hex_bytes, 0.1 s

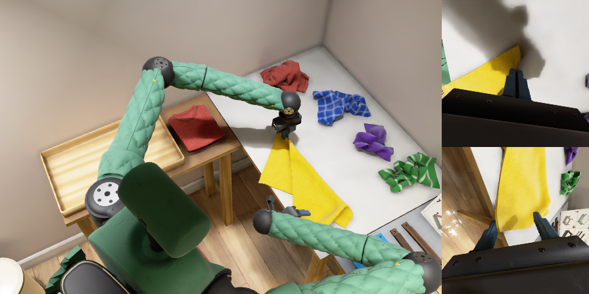R 238 1585 774, 66 66 34, 59 -75 31, 70. L 209 1568 1152, 0 100 0, 89 0 46, 3. Base. Camera 1620, -3 82 57, 100 4 0

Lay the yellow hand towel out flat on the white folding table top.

8027ED8008008008005E1800800800800800800FFF800800800
